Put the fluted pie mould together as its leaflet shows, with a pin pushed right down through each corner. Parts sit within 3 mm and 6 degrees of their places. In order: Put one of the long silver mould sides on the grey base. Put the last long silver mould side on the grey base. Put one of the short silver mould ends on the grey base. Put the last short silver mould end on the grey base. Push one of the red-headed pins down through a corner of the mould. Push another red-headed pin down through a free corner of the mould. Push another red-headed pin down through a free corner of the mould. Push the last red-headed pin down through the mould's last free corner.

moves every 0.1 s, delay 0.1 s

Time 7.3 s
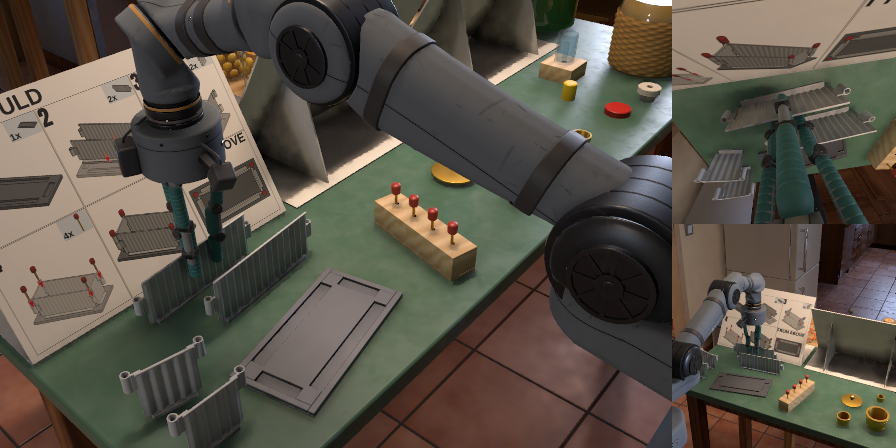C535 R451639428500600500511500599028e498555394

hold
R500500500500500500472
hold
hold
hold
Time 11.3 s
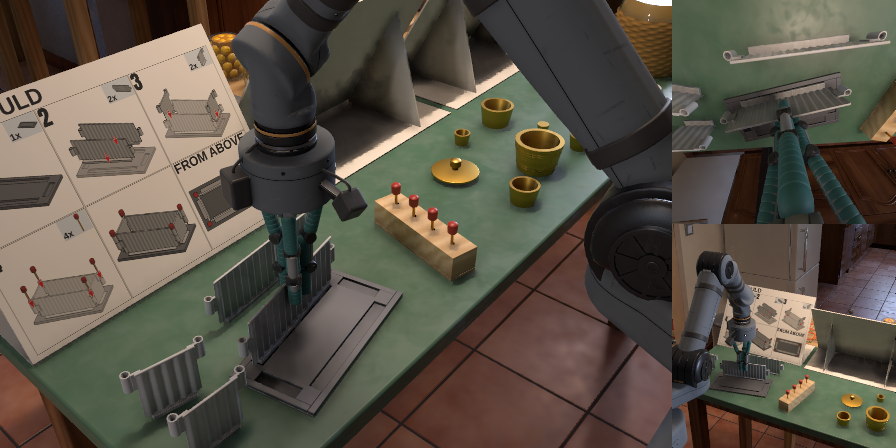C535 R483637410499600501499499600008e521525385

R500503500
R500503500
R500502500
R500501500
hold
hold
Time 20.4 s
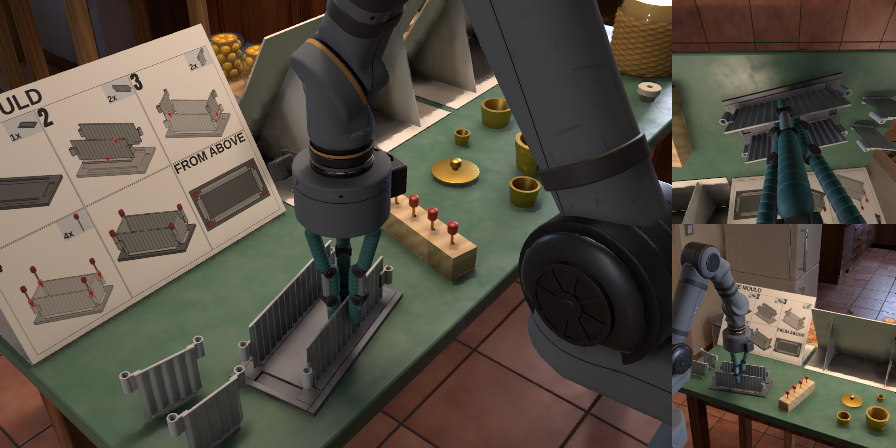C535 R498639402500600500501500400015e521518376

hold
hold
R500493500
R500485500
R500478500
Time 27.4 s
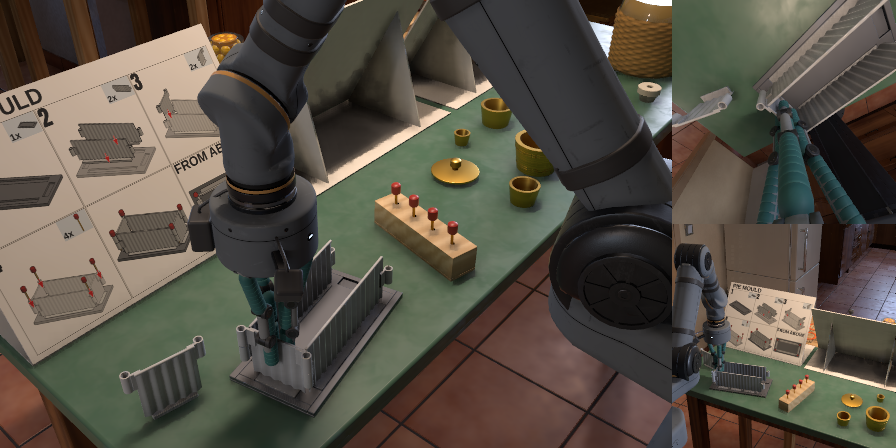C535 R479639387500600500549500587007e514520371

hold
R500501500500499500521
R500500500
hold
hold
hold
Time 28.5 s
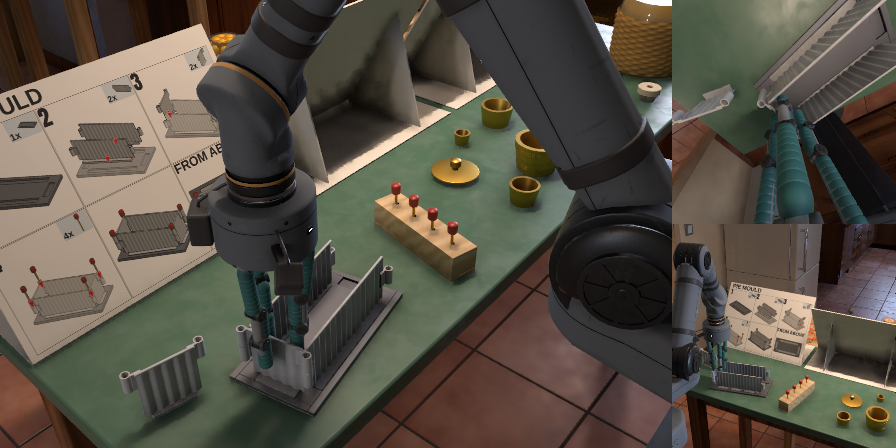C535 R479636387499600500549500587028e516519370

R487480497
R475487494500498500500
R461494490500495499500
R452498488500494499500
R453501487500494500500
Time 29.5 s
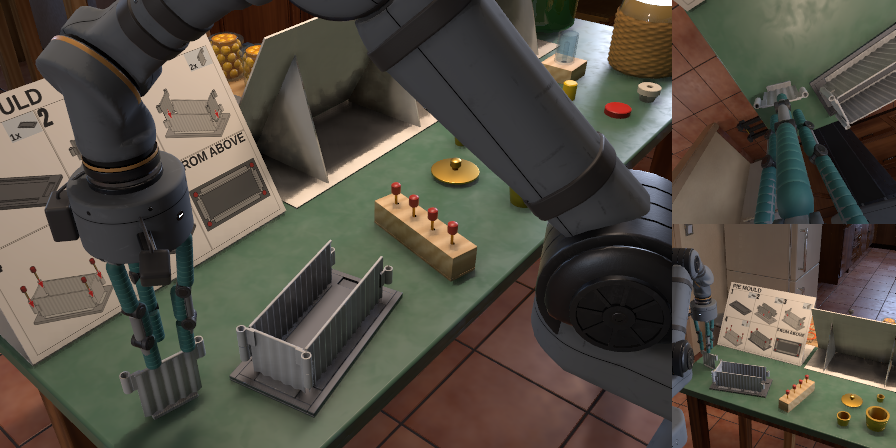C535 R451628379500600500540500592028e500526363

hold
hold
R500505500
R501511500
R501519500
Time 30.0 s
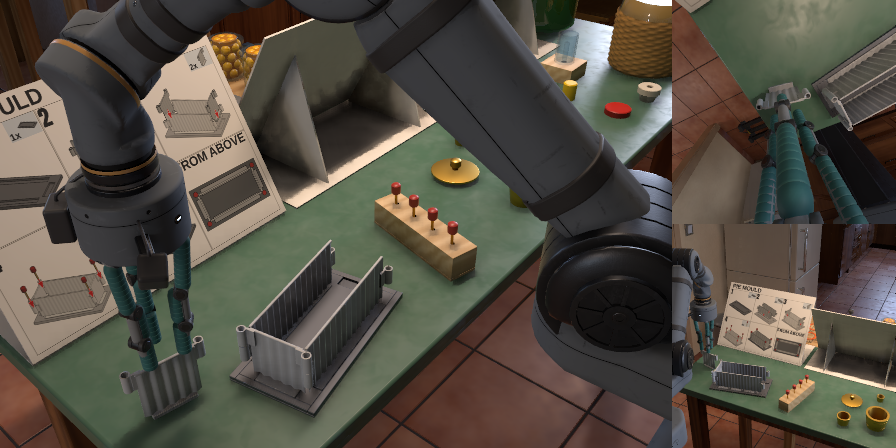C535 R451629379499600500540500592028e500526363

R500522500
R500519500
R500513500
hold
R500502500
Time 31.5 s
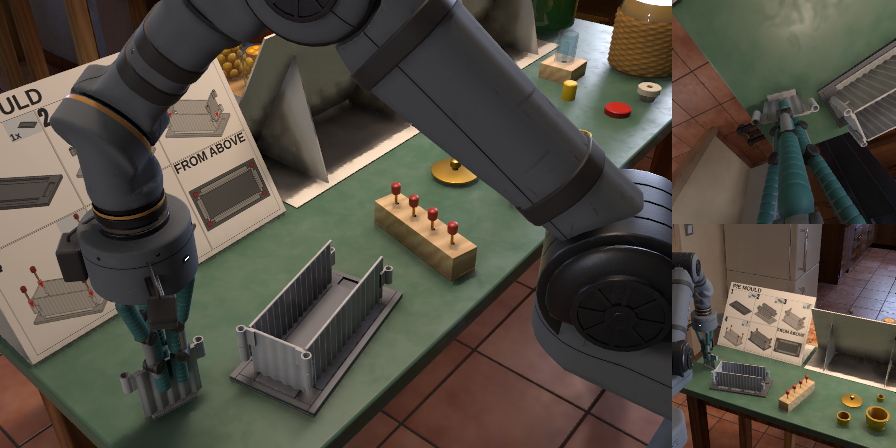C535 R451639379499600501540500592008e497530364

hold
R500492500
R500483500
R500470500
R501460500
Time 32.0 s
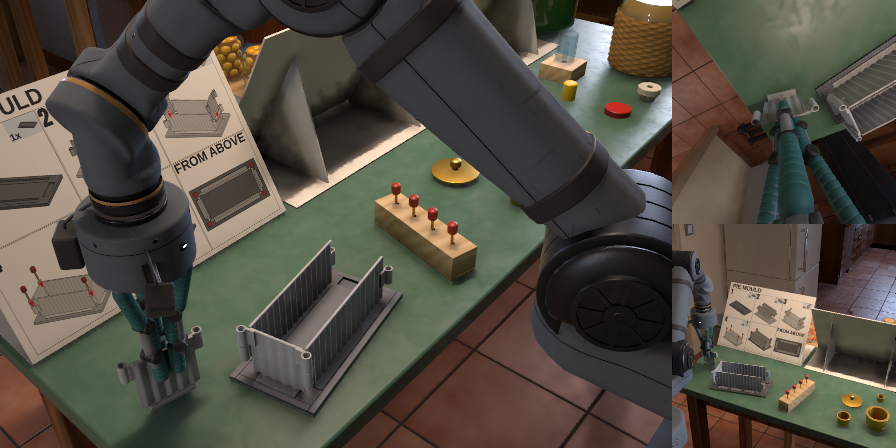C535 R451632379499600501540500592007e499527363

R502461502
R505469505499502499500
R513479512499505499500
R522486521500509499500
R533491530500518500500
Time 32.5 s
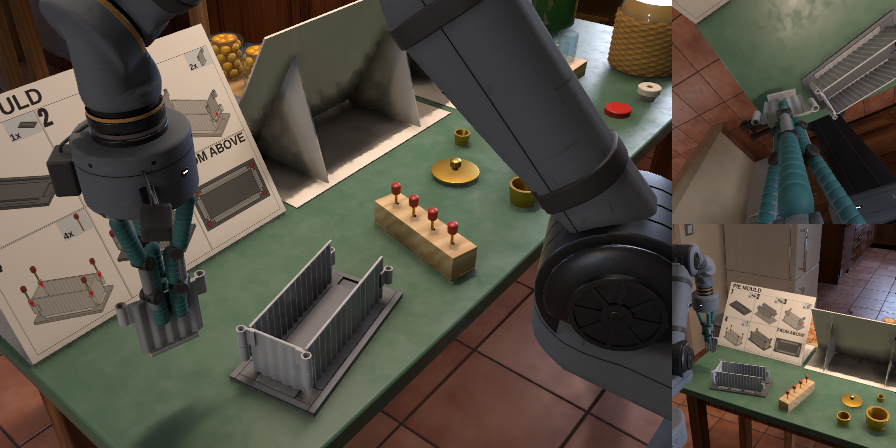C535 R456616384500600501546500589007e508521364

R540495536500526500500
R544498540500530500500
R546500541500533499500
R546500541500534499500
R545500541500534499500
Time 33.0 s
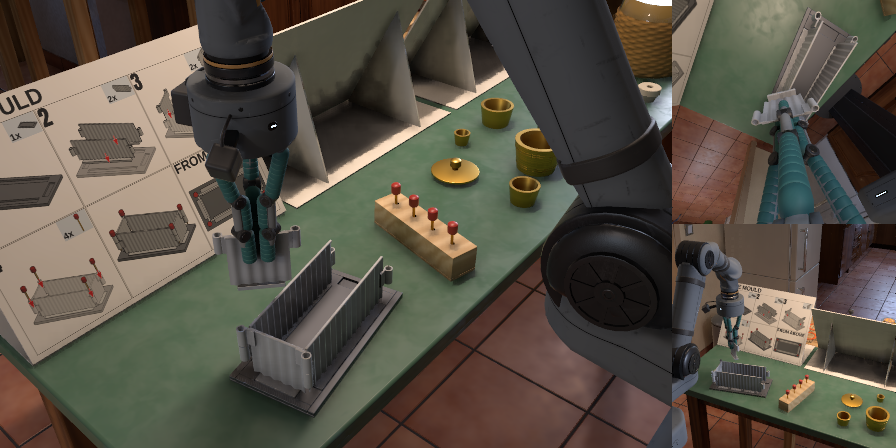C535 R477615404499600500583500555007e520517372

R545500541500533500500
R545501541500531500500
R539505536500523499500
R530510528501514499500
R519517518501507499500
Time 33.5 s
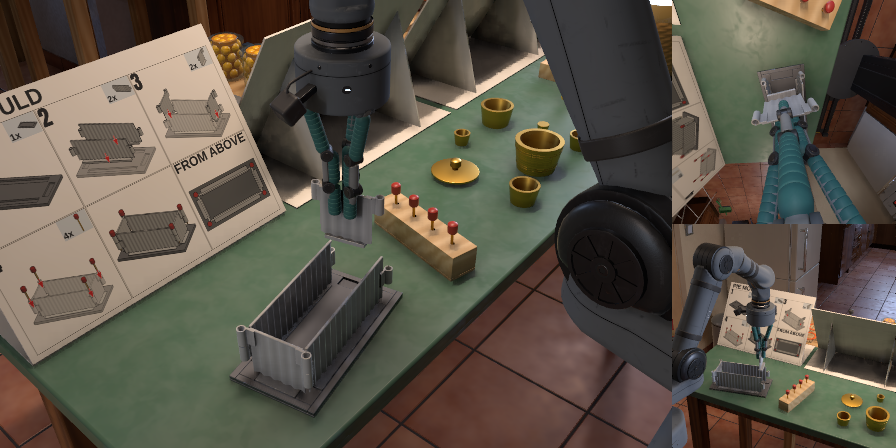C535 R500617425500600500600500505007e532517383

R510523509501503500500
R504531503
R501536500
R500530500
R499518500
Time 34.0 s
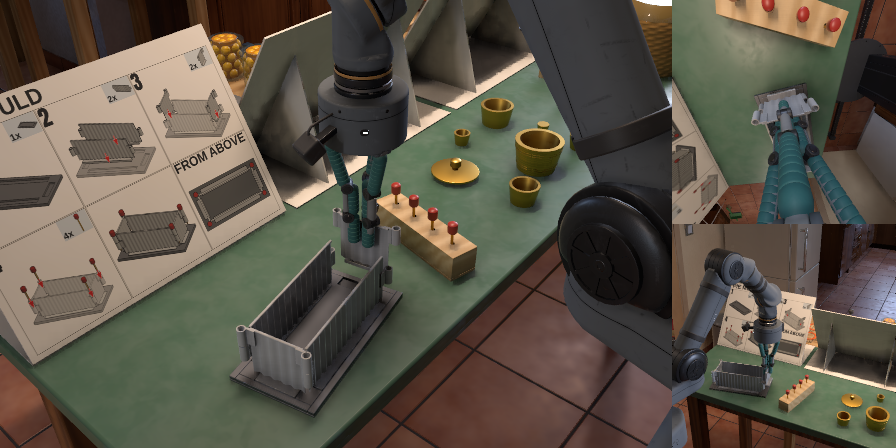C535 R504633429500600500600500500007e530522392

R500508499500500500500
hold
R500500500
hold
R499500499
R498500497
R496501494
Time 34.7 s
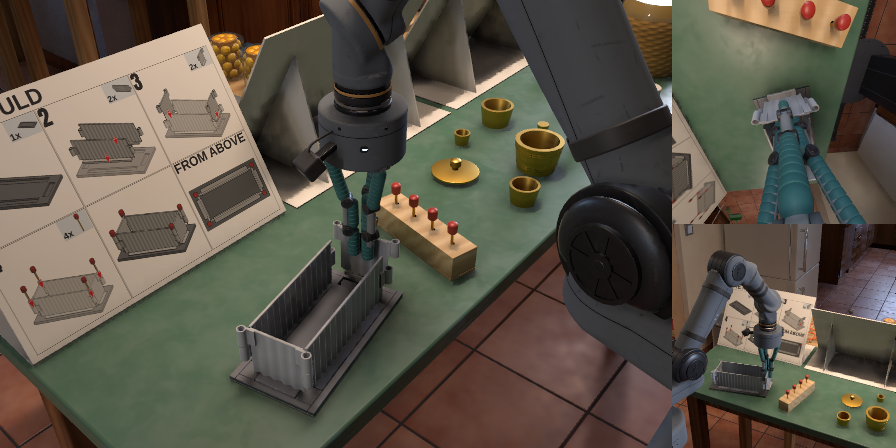C535 R503636428500600500600500500007e529523392

R495501493500499500500
R495501494
R497502496
R499503499
R500503500
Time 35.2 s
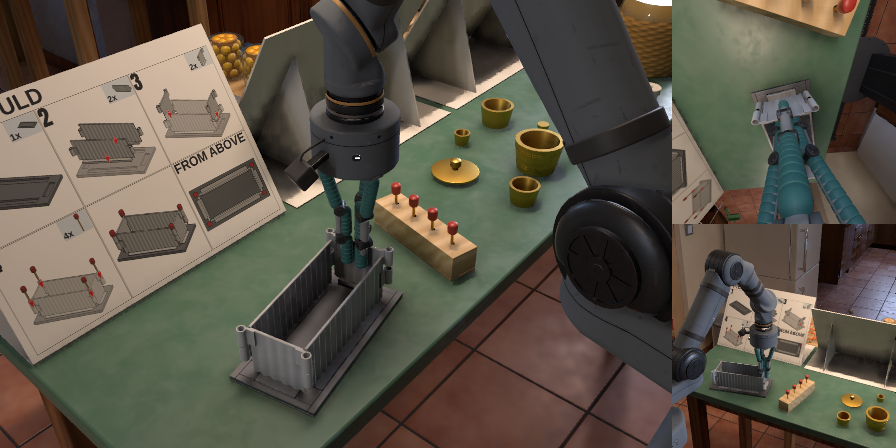C535 R501637426500600500600500501007e527523391

R500503500
R501504500
R500503500
R500502500
hold
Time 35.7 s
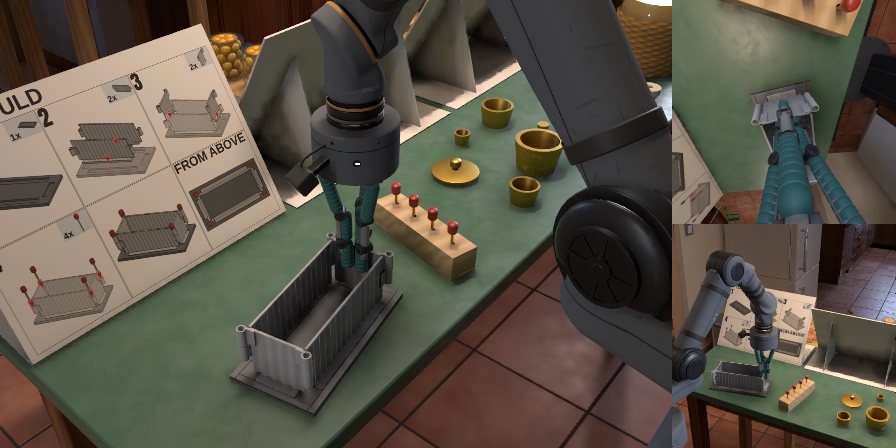C535 R501638426500600500600500501007e527524392

hold
R500500500500500500521
hold
hold
hold
hold
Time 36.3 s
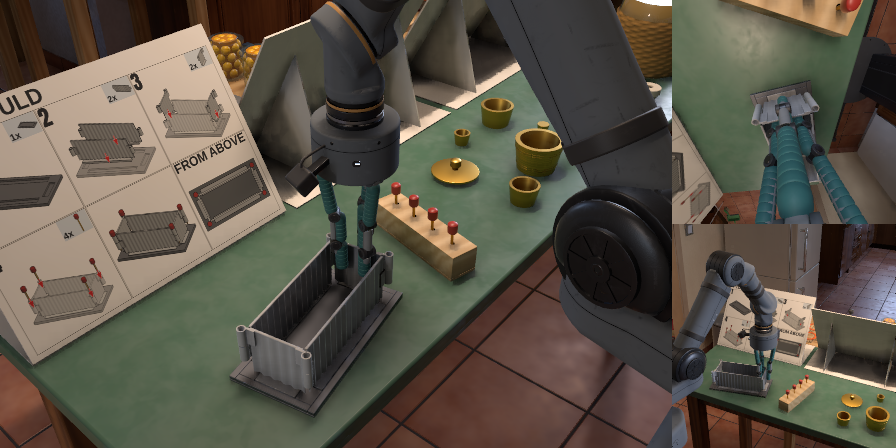C535 R501638426500600500600500501028e527524392

hold
R500493500
R500485500
R500478500
R500475502
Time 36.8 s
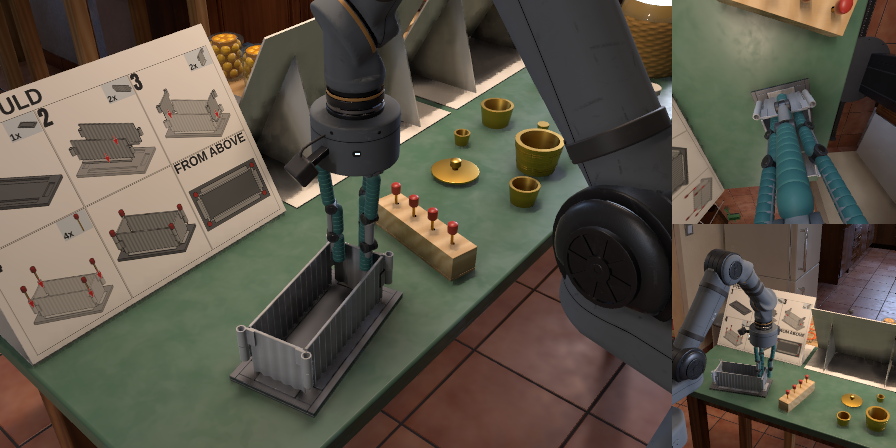C535 R502633426500600501600500501028e529521389

R503481509
R508490518500502500500
R514496532500505500500
R519499544500509500500
R522500552500512500500
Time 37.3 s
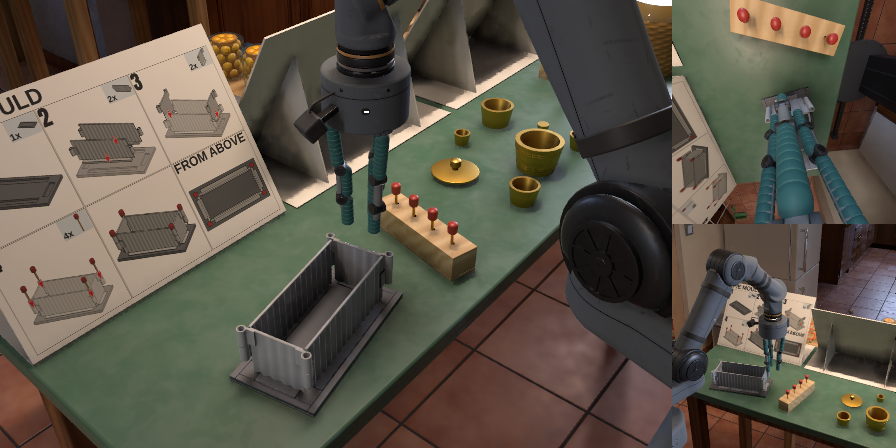C535 R506626436500600501600500496028e532521392

R522501553500512500500
R521501549500510500500
R518502542501507501500
R513503530501504501500
R506504516501502500500
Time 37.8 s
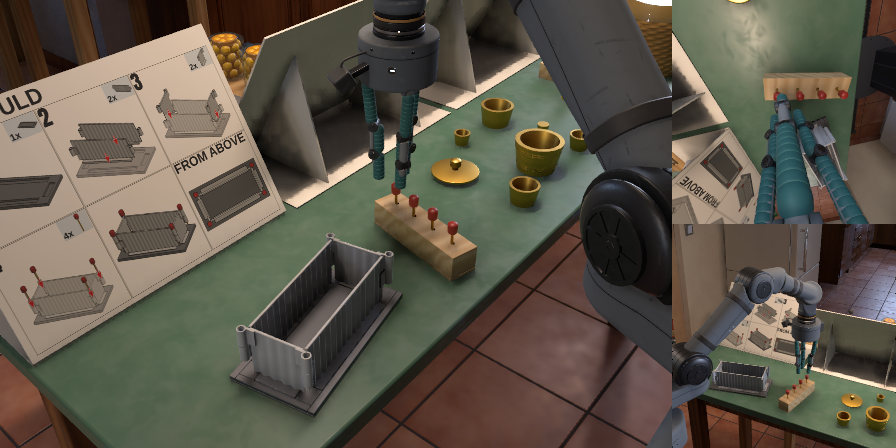C535 R517627463500600499597500477028e539536411

R501503507
R500501502
hold
hold
R500507500
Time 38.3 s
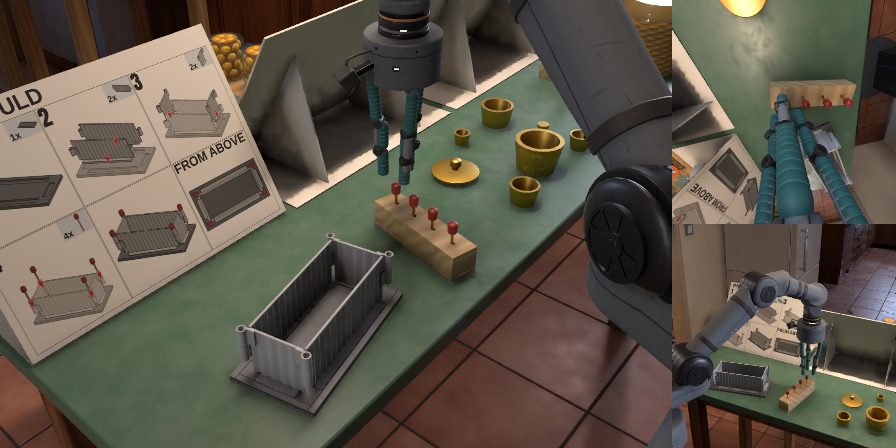C535 R517628464500600500597500477028e539537412

R499513500
R500516500
R500513500
R500508500
hold
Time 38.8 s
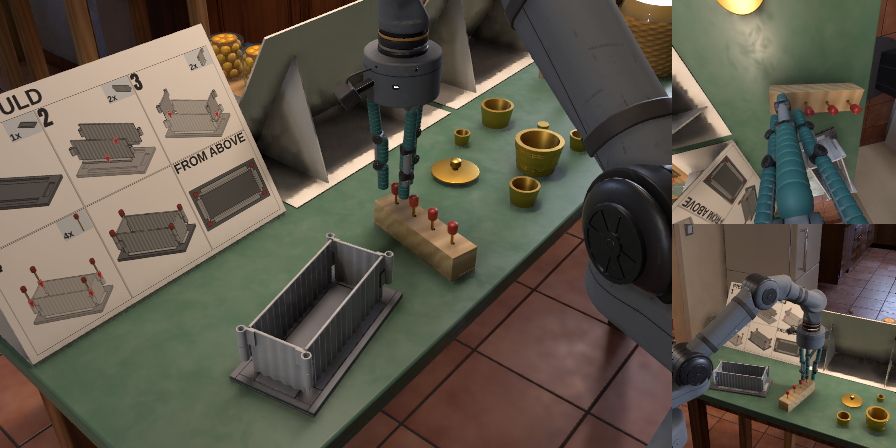C535 R517634464500600500597500477028e539539414

hold
R500499500500500500472
hold
R500500500
hold
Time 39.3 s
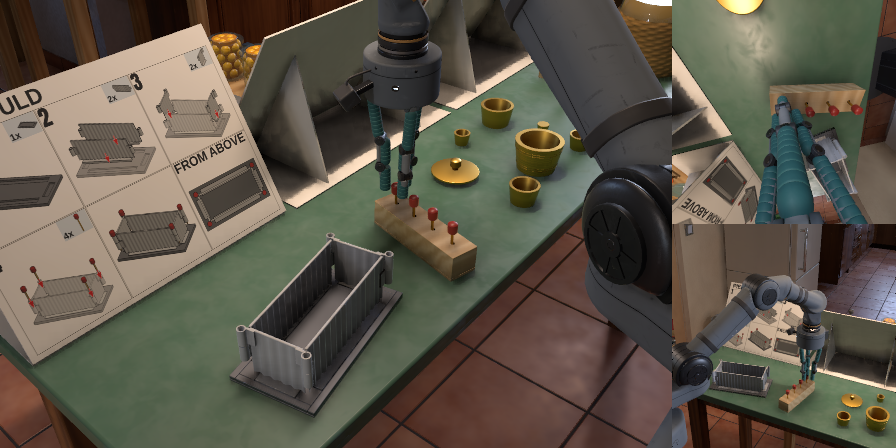C535 R517635464500600500597500477016e538539414

hold
hold
hold
hold
hold
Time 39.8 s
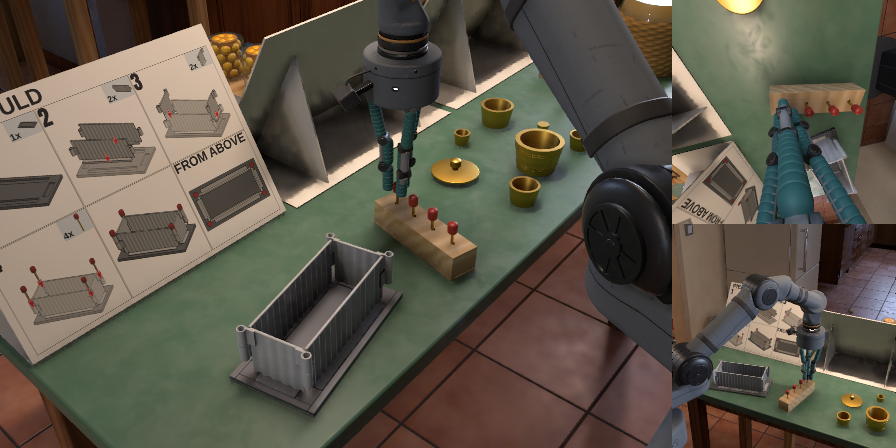C535 R517635464500600500597500477013e538539414

hold
R500494500
R500486500
R500475500
R499468499
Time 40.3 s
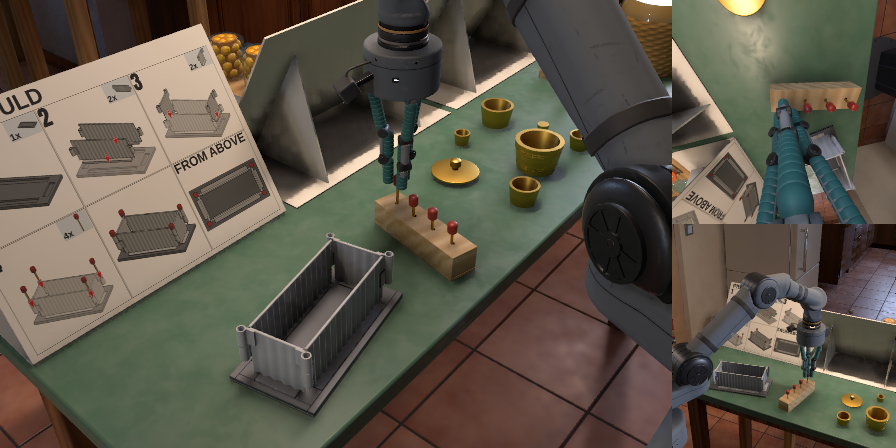C535 R517630464500600501597500477013e539538413

R497468497
R495474492
R490479486
R484483481
R478489474
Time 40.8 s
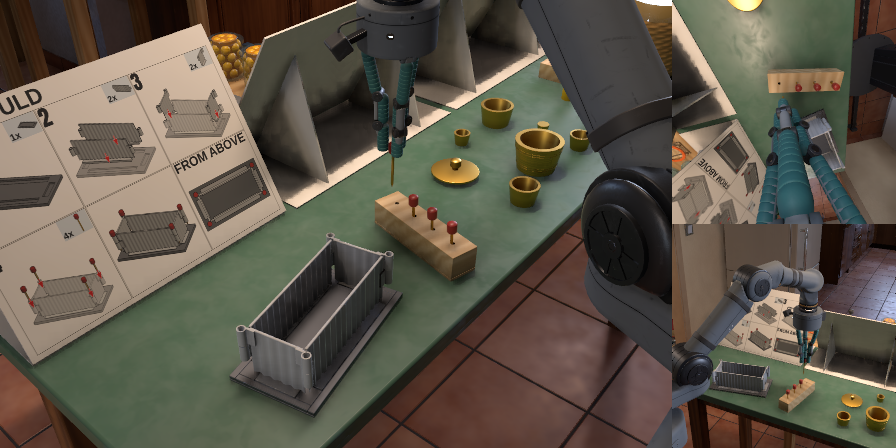C535 R513615459500600501597501477013e538530406

R475494468
R471497463
R469499460
R471501462
R475502468
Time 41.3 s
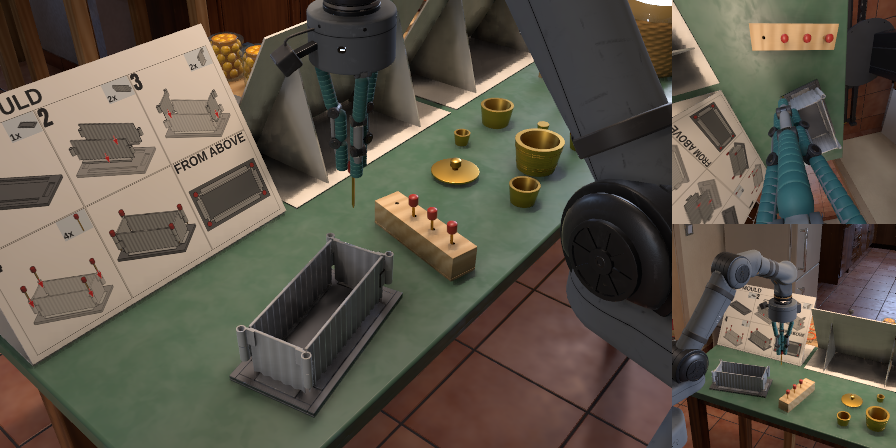C535 R499613441500600501597500477013e532524395

R484503480
R493505491
R497504496
R499501499
hold
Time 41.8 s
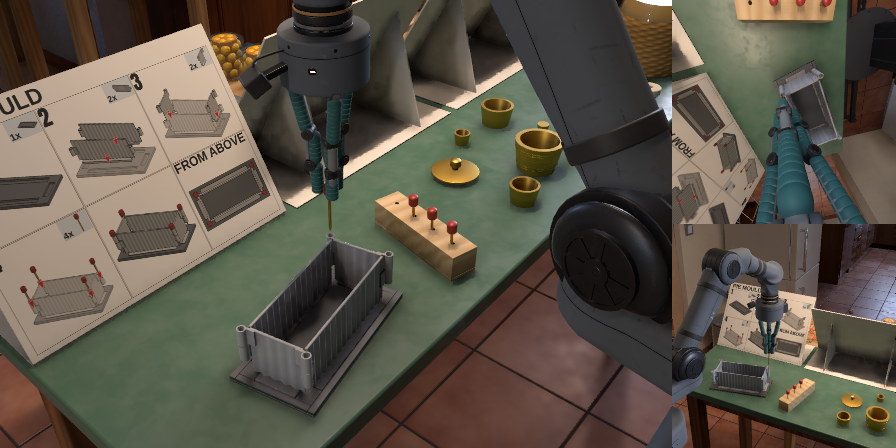C535 R493615433500600500597500477012e527522389

hold
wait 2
R501503500
R501505500
R501506500
R500508499
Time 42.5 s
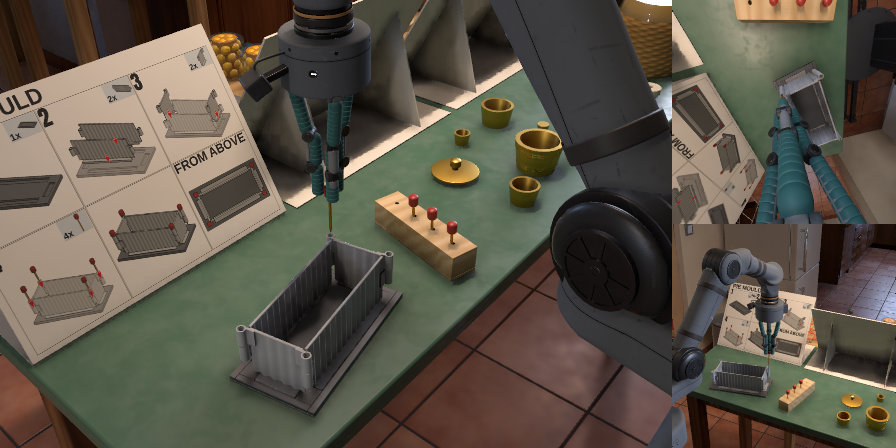C535 R494616433500600500597500477012e527522389

R500511499
R500514499
R500517500e500504506
R500518500
R500516500
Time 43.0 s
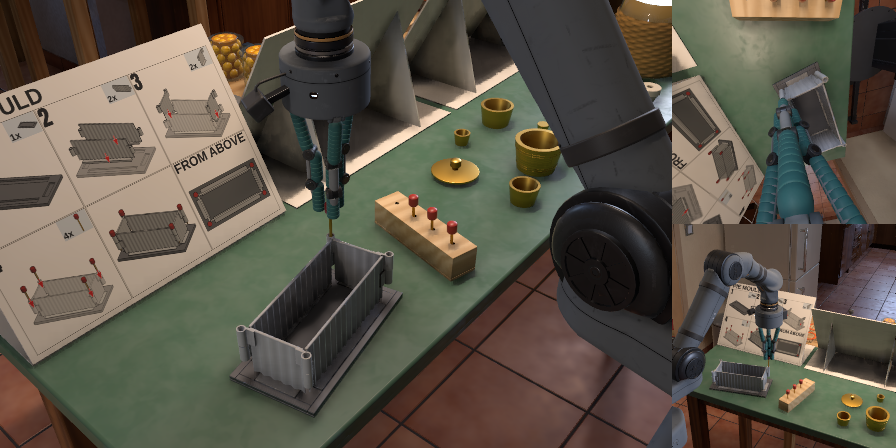C535 R494624433500600500597500477012e526524392

R500514500
R500511499
R500508500
R500505500
hold
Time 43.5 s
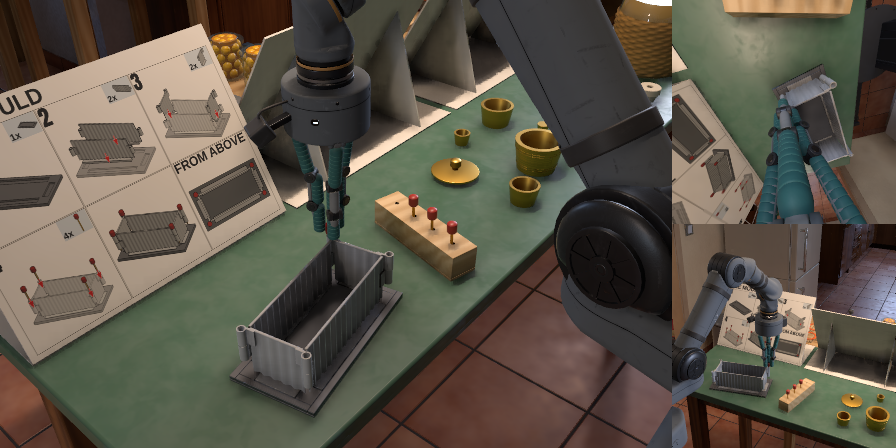C535 R493630433500600500597500477012e525526393

R501501500
hold
hold
R500500500500500500516
hold
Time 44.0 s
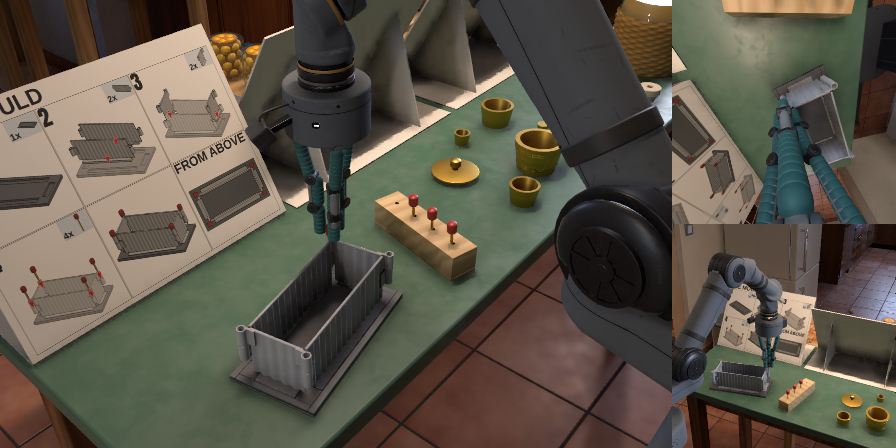C535 R494630433500600501597500477012e525526393

hold
hold
hold
hold
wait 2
R500493500
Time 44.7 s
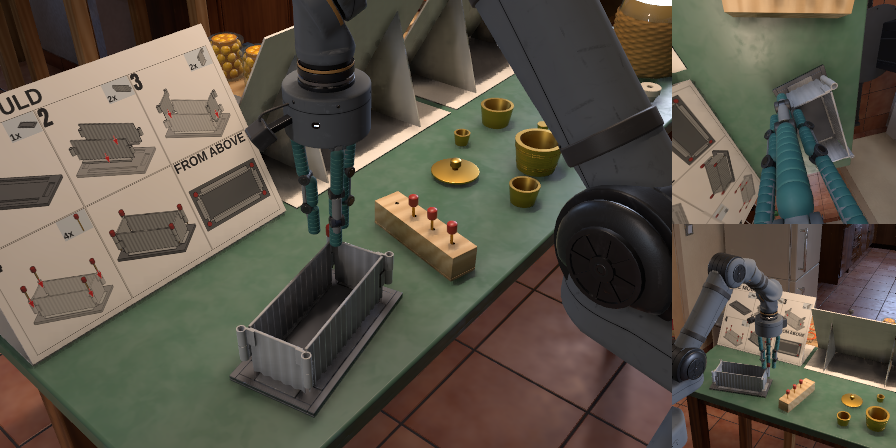C535 R494630433500600501597500477029e525526393

R501487500
R504486503
R509490507
R520494516
R531497524
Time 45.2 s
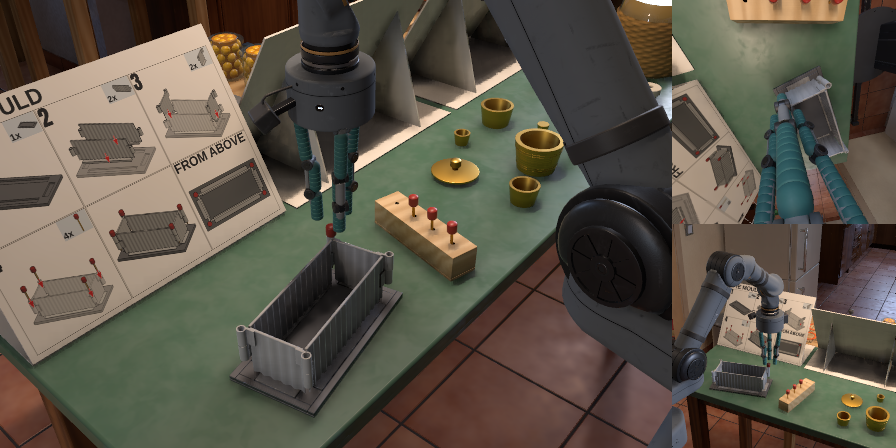C535 R496625435500600501597500477029e529524393

R542499531
R545501534
R543503533
R536506527
R524508518
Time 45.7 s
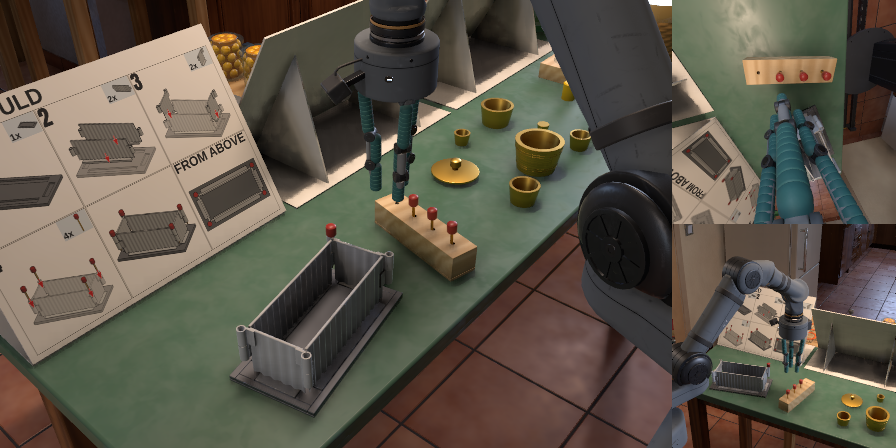C535 R516625450500600500597500477029e540526402

R513509509
R504506504
hold
hold
hold
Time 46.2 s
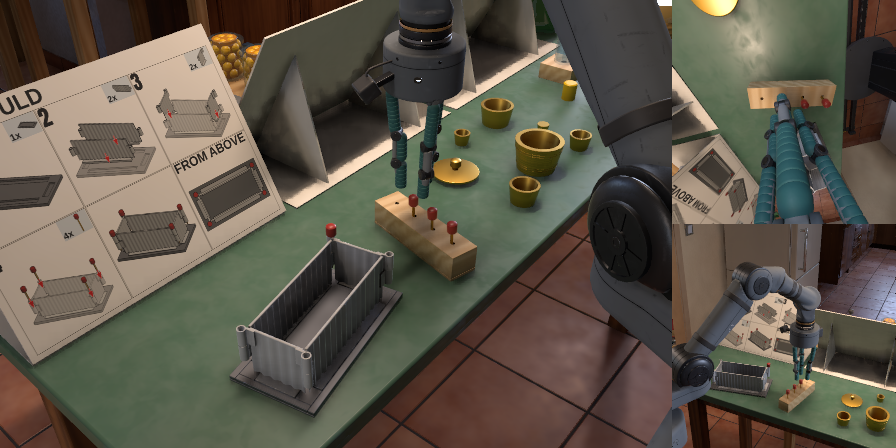C535 R523628456500600500597500477029e543529407

R499506500
R499513500
R500516500
R500514500
R500508500
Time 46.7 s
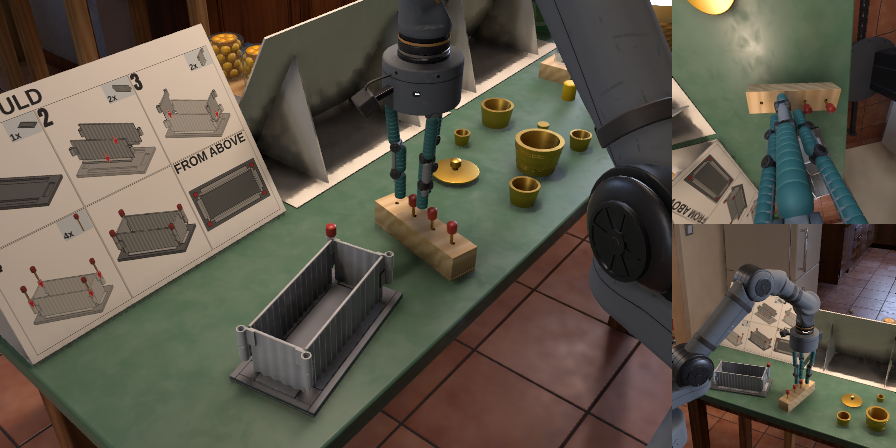C535 R523633456500600500597500477029e543530408

hold
hold
R500500500500500500472
hold
hold
hold
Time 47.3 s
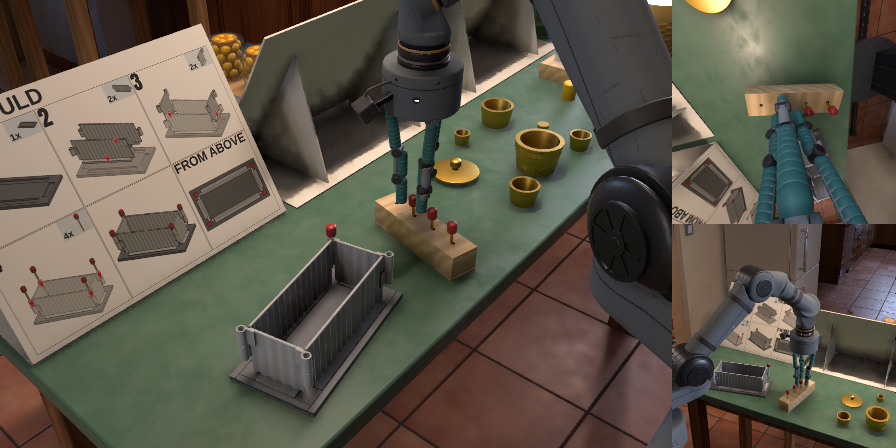C535 R523635456500600500597500477017e542531409

hold
hold
hold
hold
hold
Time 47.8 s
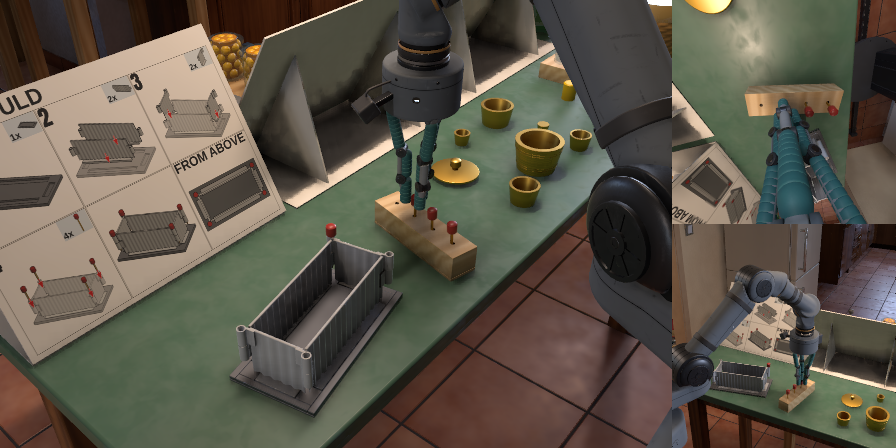C535 R523635456500600501597500477013e542531409

hold
R500493500
R500485500
R500473500
R499464499
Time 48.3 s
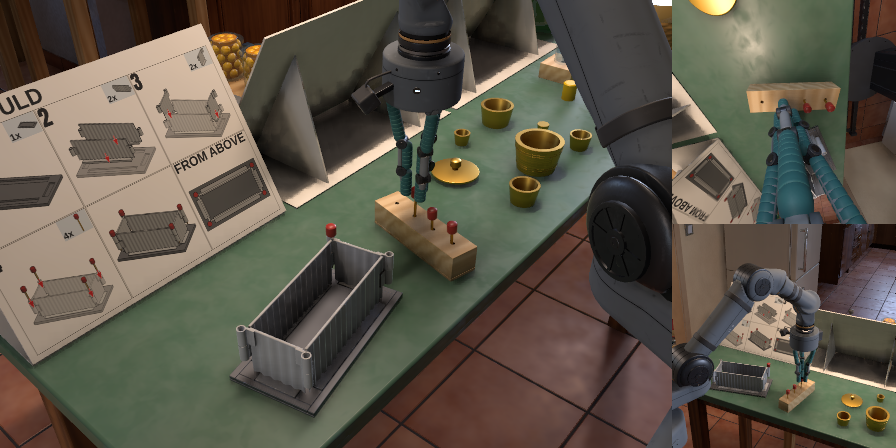C535 R523630456500600501597500477012e543530408

R499465497
R497473493
R492481485
R487486474
R481491462
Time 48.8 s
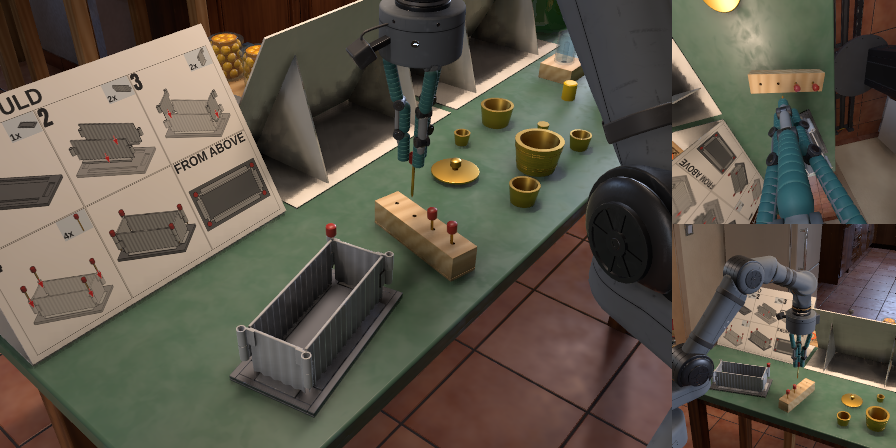C535 R521615451500600501597501477012e544523401

R477495453
R475498448
R475500447
R474500446
R474500446
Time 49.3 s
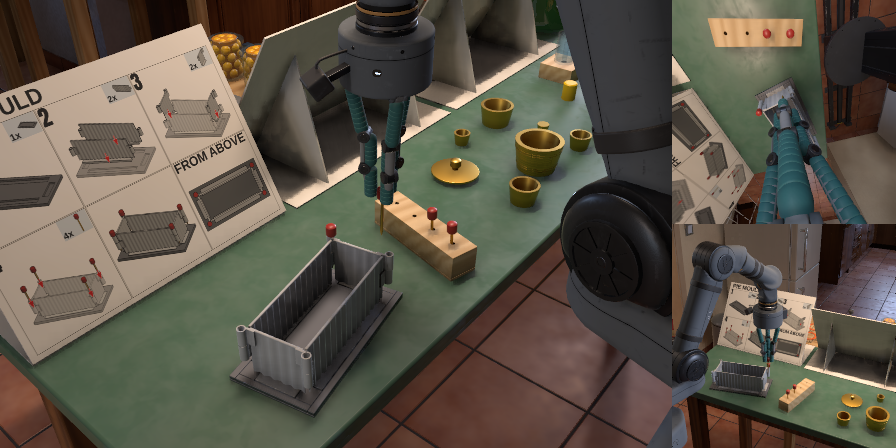C535 R508613425500600501597501477013e539514382

R474500447
R474500447
R474500446
R475500447
R478500454
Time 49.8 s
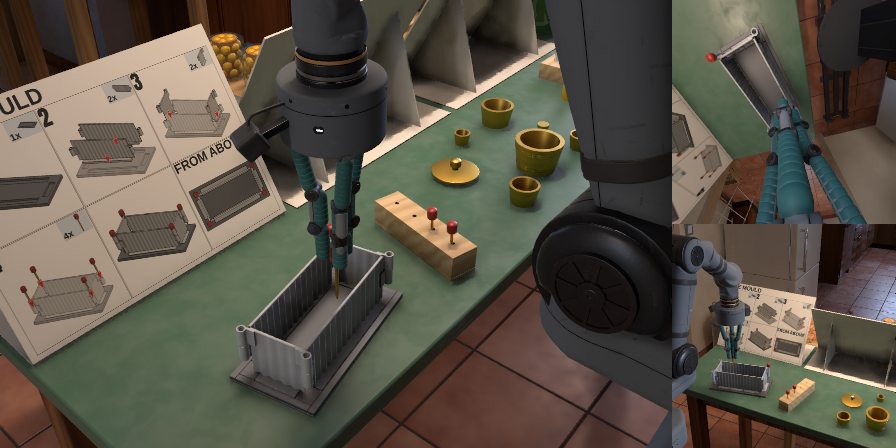C535 R493613392500600501597501477013e533509360

R482502462
R488504476
R493505487
R497503495
hold
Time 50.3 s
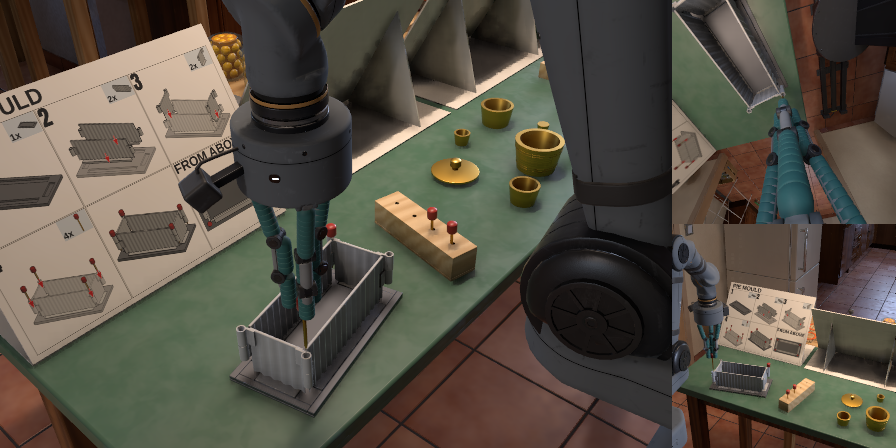C535 R488615380500600501597500477013e530509354

hold
hold
R501502500
R501505500
R501507500
R500508500
